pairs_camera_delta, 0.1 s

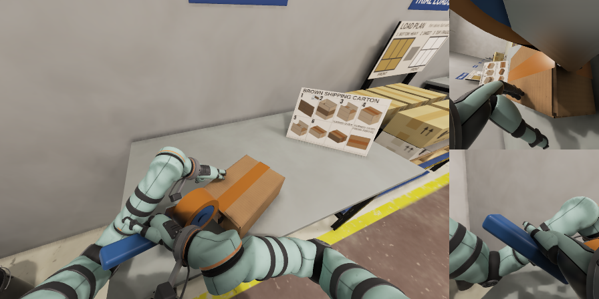R -185 204 327, -76 59 28, -45 -78 43, 0, tips 53 82 66, 19 34 67, 4 33 63. L -53 109 548, -5 41 91, -98 13 -11, 81, tips 13 8 104, 17 -87 105, 3 -88 106. Base. Head 0 33. Camera 565, 0 -76 -65

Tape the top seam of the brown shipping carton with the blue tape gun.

R: position x=+1 y=-1 z=+2 rotation rx=+0.8 ry=+0.8 rz=-0.9 thumb thumb_x=+1 thumb_y=-2 thumb_z=+1 index index_x=+0 index_y=+0 index_z=-8 middle middle_x=+0 middle_y=+3 middle_z=-9 | L: position x=-2 y=+3 z=+4 rotation rx=-0.3 ry=-0.9 rz=+1.1 grip=-12 thumb thumb_x=+0 thumb_y=+0 thumb_z=+1 index index_x=+1 index_y=+15 index_z=+3 middle middle_x=+0 middle_y=+0 middle_z=+0 | base forward=+0 left=+0 turn_left=+0.0 | head pan=+0.1 tilt=+0.0
